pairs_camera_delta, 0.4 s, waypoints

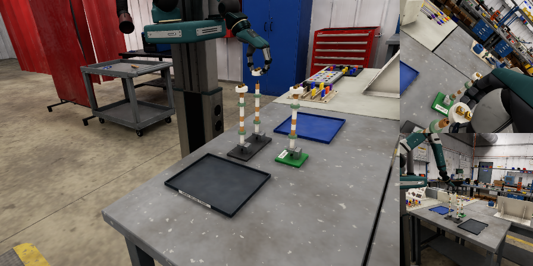R 204 -223 896, 10 91 41, 63 26 -73, 34, tips 15 22 124, 21 70 125, 5 71 125. Base. Camera 473, -8 -91 -42

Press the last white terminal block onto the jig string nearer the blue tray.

position x=+2 y=+6 z=+8 rotation rx=+0.2 ry=-0.5 rz=-0.3 grip=-15 thumb thumb_x=+0 thumb_y=+10 thumb_z=-2 index index_x=+0 index_y=-6 index_z=+0 middle middle_x=+0 middle_y=-4 middle_z=-1 | base forward=+0 left=+0 turn_left=+0.0
